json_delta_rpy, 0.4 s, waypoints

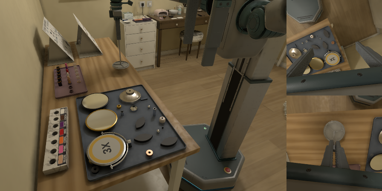R 609 -313 245, 0 0 -100, -9 100 0, 7. L 403 435 449, 0 0 -100, 0 100 0, 128. Base. Camera 583 848 614, -9 -81 -58, -99 11 0

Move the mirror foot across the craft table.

{"right": {"position": {"x": -46.6, "y": 113.7, "z": -1.2}, "rotation": {"roll": 0.2, "pitch": 0.2, "yaw": 13.9}, "grip": 0.00}, "left": {"position": {"x": 0.4, "y": 0.4, "z": -0.4}, "rotation": {"roll": 0.0, "pitch": -0.1, "yaw": 0.0}}}
